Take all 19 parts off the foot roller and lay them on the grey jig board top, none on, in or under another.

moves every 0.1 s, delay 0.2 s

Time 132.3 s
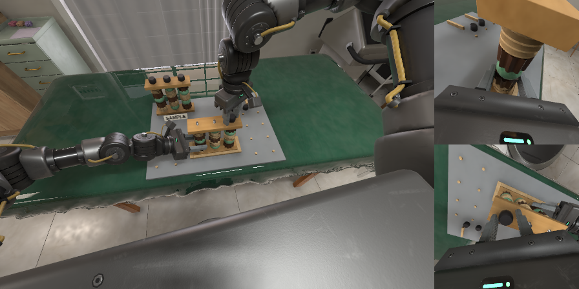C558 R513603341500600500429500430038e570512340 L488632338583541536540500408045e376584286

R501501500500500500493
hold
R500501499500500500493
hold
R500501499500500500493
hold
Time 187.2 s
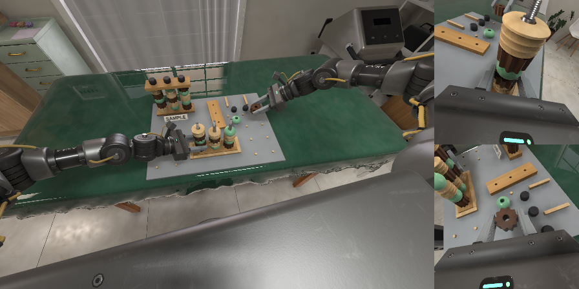C558 R541631379423564502503500600046e623556326 L488634338583541536540500408045e376585286

R500516500
R500516499
R500515499
R500513500500500500497
R500509500
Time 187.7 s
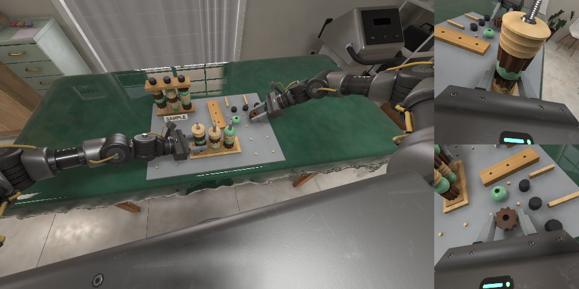C558 R542640379423564503503500600046e621561327 L488634338583541536540500408045e376585286

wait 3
R500501500500500500497
R500501500500500500497
R500501500500500500497
R500501500500500500497
R500501500500500500497
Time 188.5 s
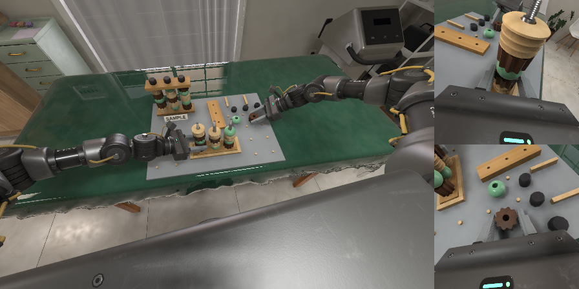C558 R542643379423564503503500600046e620562327 L488634338583541536540500408045e376585286

R500501500500500500508
hold
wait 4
R501495501
R503490501
R505482500e505485499
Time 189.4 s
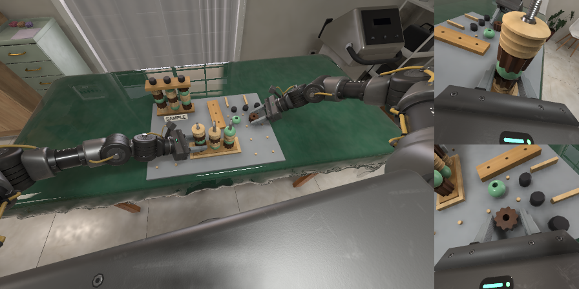C558 R542644379423564503503500600054e620563327 L488634338583541536540500408045e376585286

R505476498500500500503
R501472492
R496475484
R489478476500501500500
R484482469499502500500
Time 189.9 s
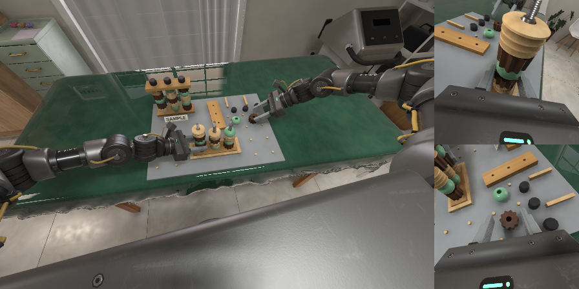C558 R544635377423564503504499600057e624557325 L488634338583541536540500408045e376585286

R481483465499502500500
R481483466500502500500
R482483467500502500500
R482483467500502500500
R481484467500502500500
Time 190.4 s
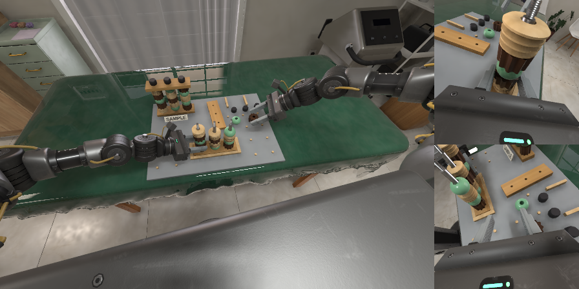C558 R536625362424565505507500600057e631553319 L488634338583541536540500408045e376585286

R480485467
R479487470499502501500
R478490474
R479498484500501500500
R480504493e486500515
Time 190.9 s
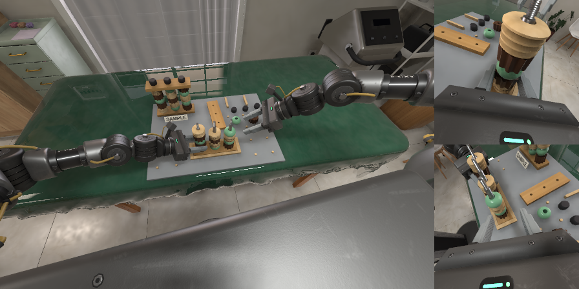C558 R526616345424564509511500599057e633551316 L488634338583541536540500408045e376585286

R483507499
R486507502
R487507502
R487507503
R488507502
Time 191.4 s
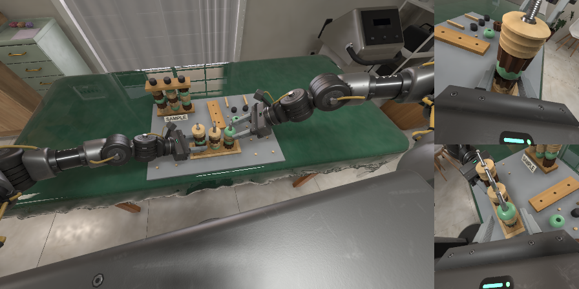C558 R516617341424565509512500599057e627552323 L488634338583541536540500408045e376585286

R490506501
hold
hold
hold
hold
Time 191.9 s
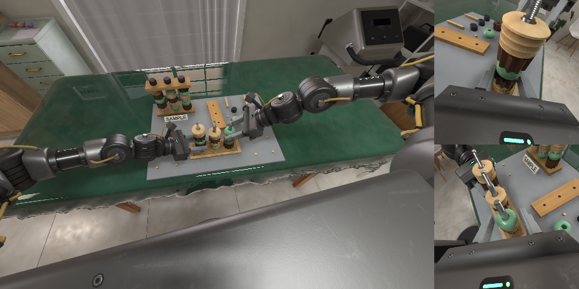C558 R511620342424564509512500599057e622554327 L488634338583541536540500408045e376585286

hold
R500500501500500500497
R500500501500500500497
R500500500500500500497
hold
R500501500500500500497
hold
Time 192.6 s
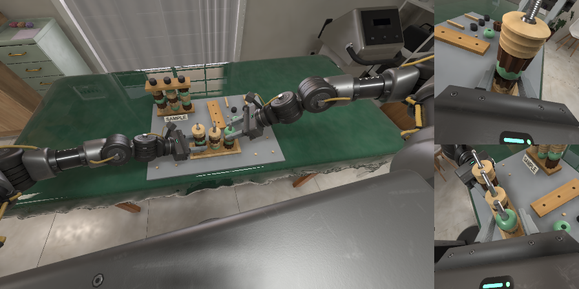C558 R511620342424564509512499599051e622554327 L488634338583541536540500408045e376585286

R500500501500500500497
hold
R500500500500500500497
hold
R500500501500500500497
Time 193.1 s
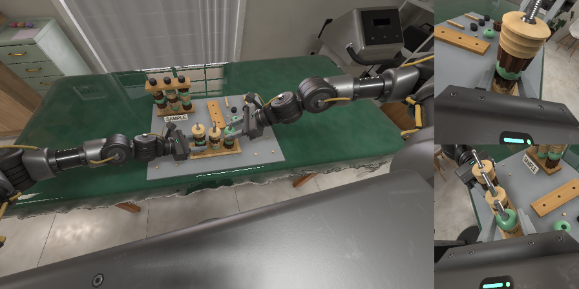C558 R511620342424564509512499599045e622554327 L488634338583541536540500408045e376585286

hold
R500498501500500500497
R500493501500500500497
R499486501500500500497
R499481501500500500497
R500477501500500500497
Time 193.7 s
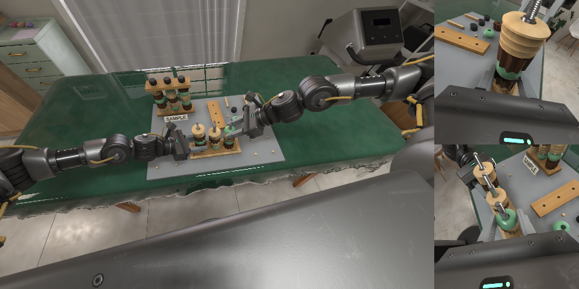C558 R511618342424565509511500599043e622553327 L488634338583541536540500408045e376585286

R500476501500500500497
R500476501500500500497
R500476501500500500497e502483498
R499477501500500500497
R499477500500500500497
